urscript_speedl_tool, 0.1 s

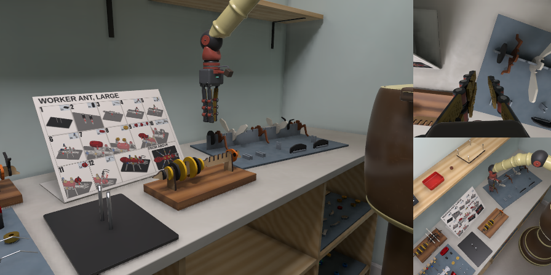R 18 180 1134, 0 100 -1, 62 1 79, 25. Base. Camera 338, 0 23 97, 100 0 0

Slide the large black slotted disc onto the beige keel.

speedl(in_tool([0.083, 0.089, 0.011, 0.02, -0.03, 0.67]), a=5)
rq_move(207)
set_base([0.000, 0.000, 0.00])
